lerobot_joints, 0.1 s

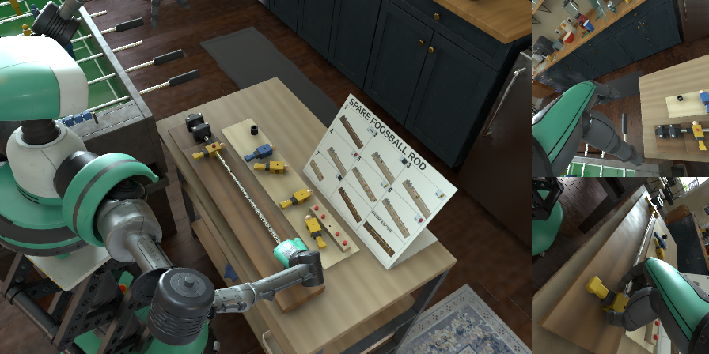R joints 69 117 -93 106 142 -52 -115, 287 -499 838, 21 -8 -97, 34 94 0, 28, tips 15 17 125, 15 76 126, 6 43 74, -10 40 65, -21 38 59. L joints 113 21 -53 86 65 -115 53, 509 64 1270, 0 0 -100, -100 0 0, 96, tips 15 12 123, 21 -106 124, 4 -106 125, -13 -107 122, -28 -104 102. Torso joints 233. Base. Camera -204 -790 1890, 51 39 -77, 60 -80 0
{"right_j1.pos": 69.1, "right_j2.pos": 117.0, "right_j3.pos": -93.3, "right_j4.pos": 105.9, "right_j5.pos": 142.5, "right_j6.pos": -51.7, "right_j7.pos": -115.5, "right_grip.pos": 29, "right_thumb_x.pos": 15.1, "right_thumb_y.pos": 16.8, "right_thumb_z.pos": 124.7, "right_index_x.pos": 15.1, "right_index_y.pos": 76.0, "right_index_z.pos": 125.8, "right_middle_x.pos": 6.4, "right_middle_y.pos": 43.4, "right_middle_z.pos": 73.7, "right_ring_x.pos": -9.7, "right_ring_y.pos": 40.2, "right_ring_z.pos": 64.8, "right_little_x.pos": -21.4, "right_little_y.pos": 38.3, "right_little_z.pos": 58.9, "left_j1.pos": 112.9, "left_j2.pos": 21.2, "left_j3.pos": -53.3, "left_j4.pos": 86.1, "left_j5.pos": 65.2, "left_j6.pos": -114.7, "left_j7.pos": 52.8, "left_grip.pos": 100, "left_thumb_x.pos": 15.1, "left_thumb_y.pos": 12.0, "left_thumb_z.pos": 123.1, "left_index_x.pos": 21.1, "left_index_y.pos": -105.7, "left_index_z.pos": 124.2, "left_middle_x.pos": 4.0, "left_middle_y.pos": -106.2, "left_middle_z.pos": 125.3, "left_ring_x.pos": -12.5, "left_ring_y.pos": -106.9, "left_ring_z.pos": 121.5, "left_little_x.pos": -28.1, "left_little_y.pos": -104.4, "left_little_z.pos": 102.2, "t1.pos": 232.8, "forward.pos": 0.0, "left.pos": 0.0, "turn_left.pos": 0.0}

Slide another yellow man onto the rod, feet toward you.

{"right_j1.pos": 66.2, "right_j2.pos": 113.6, "right_j3.pos": -88.7, "right_j4.pos": 112.4, "right_j5.pos": 137.2, "right_j6.pos": -48.7, "right_j7.pos": -106.2, "right_grip.pos": 28, "right_thumb_x.pos": 15.1, "right_thumb_y.pos": 17.8, "right_thumb_z.pos": 124.7, "right_index_x.pos": 15.0, "right_index_y.pos": 76.5, "right_index_z.pos": 125.7, "right_middle_x.pos": 6.4, "right_middle_y.pos": 43.4, "right_middle_z.pos": 73.8, "right_ring_x.pos": -9.7, "right_ring_y.pos": 40.2, "right_ring_z.pos": 65.5, "right_little_x.pos": -21.3, "right_little_y.pos": 39.2, "right_little_z.pos": 59.7, "left_j1.pos": 112.9, "left_j2.pos": 21.2, "left_j3.pos": -53.3, "left_j4.pos": 86.1, "left_j5.pos": 65.2, "left_j6.pos": -114.7, "left_j7.pos": 52.8, "left_grip.pos": 100, "left_thumb_x.pos": 15.1, "left_thumb_y.pos": 12.0, "left_thumb_z.pos": 123.1, "left_index_x.pos": 21.1, "left_index_y.pos": -105.7, "left_index_z.pos": 124.2, "left_middle_x.pos": 4.0, "left_middle_y.pos": -106.2, "left_middle_z.pos": 125.3, "left_ring_x.pos": -12.5, "left_ring_y.pos": -106.9, "left_ring_z.pos": 121.5, "left_little_x.pos": -28.1, "left_little_y.pos": -104.4, "left_little_z.pos": 102.2, "t1.pos": 232.7, "forward.pos": 0.0, "left.pos": 0.0, "turn_left.pos": 0.0}
